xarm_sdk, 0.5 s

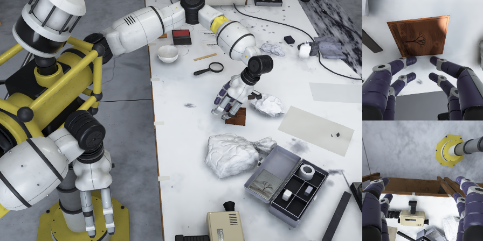R 499 -300 283, 0 0 -100, -62 79 0, 202, tips 29 -117 235, 29 116 235, -29 116 235, -29 -116 235. L 606 531 37, -41 -11 -91, 23 -97 1, 39, tips 29 34 235, 29 -31 234, -29 -34 234, -29 34 235. Camera 1038 -827 1413, -30 62 -72, 89 46 3
right.set_servo_cartesian([499.2, -300.1, 283.3, -179.9, -0.1, -142.0])
right.set_gripper_position(850)
right.move_thumb(29.5, -116.6, 234.6)
right.move_index(29.5, 116.4, 234.7)
right.move_middle(-29.5, 116.4, 234.7)
right.move_ring(-29.5, -116.4, 234.7)
left.set_servo_cartesian([605.9, 531.2, 36.8, 179.2, 25.1, 13.1])
left.set_gripper_position(164)
left.move_thumb(29.3, 34.0, 234.7)
left.move_index(29.5, -30.5, 233.6)
left.move_middle(-29.5, -33.9, 234.3)
left.move_ring(-29.5, 33.6, 234.6)

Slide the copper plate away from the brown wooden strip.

right.set_servo_cartesian([499.4, -299.9, 283.3, -180.0, 0.0, -142.0])
right.move_index(29.5, 116.3, 234.7)
right.move_middle(-29.5, 116.3, 234.7)
right.move_ring(-29.5, -116.3, 234.7)
left.set_servo_cartesian([644.6, 559.1, 34.0, 180.0, 24.9, -6.2])
left.set_gripper_position(194)
left.move_thumb(29.5, 34.1, 233.9)
left.move_index(29.5, -38.0, 235.9)
left.move_middle(-29.5, -34.3, 234.5)
left.move_ring(-29.5, 33.9, 234.7)
